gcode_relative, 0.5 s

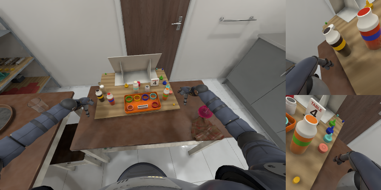R 601 -358 60, 0 0 -100, 100 5 0, 96, tips 15 -12 123, 24 105 124, 6 106 125, -10 40 66, -21 39 60. L 566 340 58, 0 1 -100, -100 -5 0, 96, tips 15 12 123, 24 -106 124, 6 -106 125, -10 -41 66, -21 -39 59. Base. Camera 127 -7 701, 63 -6 -77, -9 -100 0

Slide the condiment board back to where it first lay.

T1 G91 G1 X9.8 Y3.7 Z-19.0 A-0.2 B-0.2 C-0.3 S80.5
T1 M100 (thumb) -0.3 13.8 1.1
T1 M100 (index) -0.6 -10.4 0.9
T1 M100 (middle) -0.1 -9.4 0.0
T2 G91 G1 X10.6 Y-1.1 Z-19.0 A0.0 B0.0 C0.0 S80.3
T2 M100 (thumb) -0.6 -12.1 1.0
T2 M100 (index) 0.0 12.8 0.6
T2 M100 (middle) 0.0 9.3 -0.1
